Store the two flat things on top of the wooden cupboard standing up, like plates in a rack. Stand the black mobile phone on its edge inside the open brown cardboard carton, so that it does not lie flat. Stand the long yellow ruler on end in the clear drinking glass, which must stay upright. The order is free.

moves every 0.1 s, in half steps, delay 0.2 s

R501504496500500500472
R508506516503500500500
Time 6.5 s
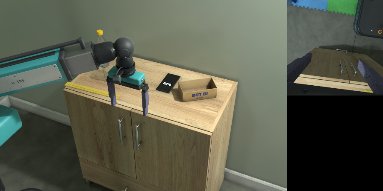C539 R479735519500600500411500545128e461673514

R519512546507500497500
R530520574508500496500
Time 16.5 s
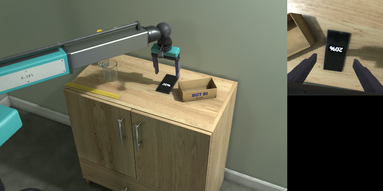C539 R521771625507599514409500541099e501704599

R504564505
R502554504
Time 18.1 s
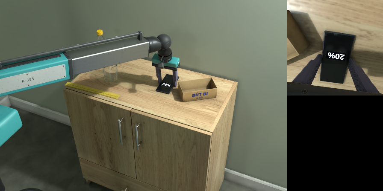C539 R522786626507599514409500541072e501718600

hold
hold
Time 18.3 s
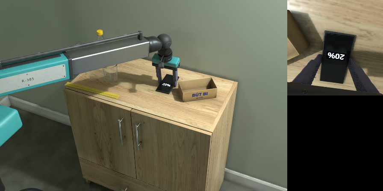C539 R522786626506599514409500541072e501718600

hold
hold
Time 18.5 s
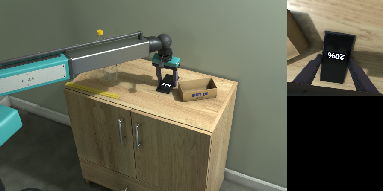C539 R522786626506599514409500541072e502718600

R496480495497494498500
R493460490491490496500
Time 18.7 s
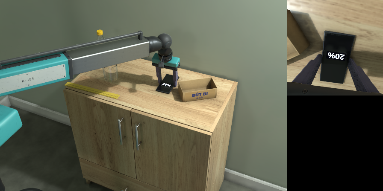C539 R522786626507599514409500541072e502718600

R490456483483484490500
R491466479477480488500
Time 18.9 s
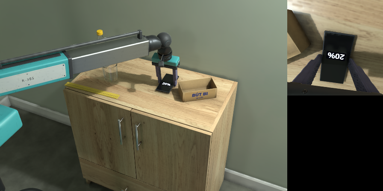C539 R521784626507599512408502539072e501716601

R489478477475478487500
R489482477473476486500
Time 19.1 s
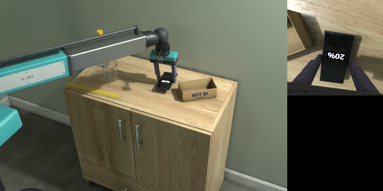C539 R520778623512599504405510530072e497710604

R488482476473476486500
R489480477472476487500
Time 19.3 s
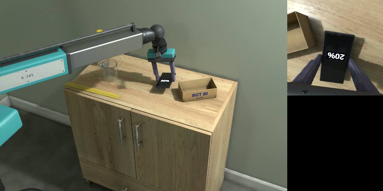C539 R519777621515599497404515523072e494709606

R491480479472478487500
R491480479473478486500
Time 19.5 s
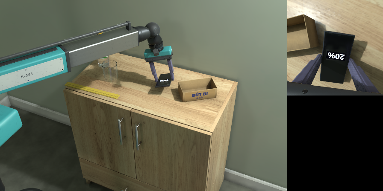C539 R518775619521597489403522513072e489708608

R488480479473478486500
R489480477475476487500
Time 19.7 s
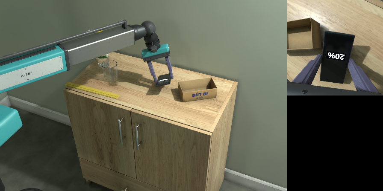C539 R517773617527594481404528502072e485708611

R491480479474476488500
R491480479472478487500
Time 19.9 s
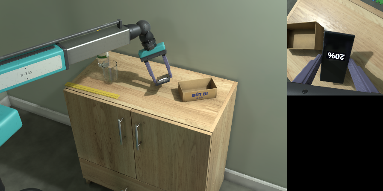C539 R515770614535590474406533488072e477708614

R490480480473478486500
R490482480473476486500
